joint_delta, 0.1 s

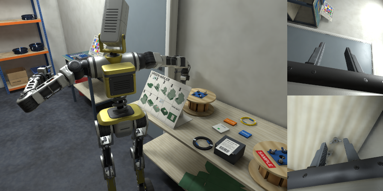R joints 44 71 -65 39 96 -67 96, 337 -674 840, 0 0 -100, 74 -67 0, 41. L joints -52 57 47 120 -26 20 4, 419 394 1129, 91 -41 0, 0 0 100, 50. Torso joints 479. Base. Camera -1119 223 1620, 84 -29 -46, -34 -94 -2

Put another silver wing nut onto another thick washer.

R500493501487500501490500 B500500500
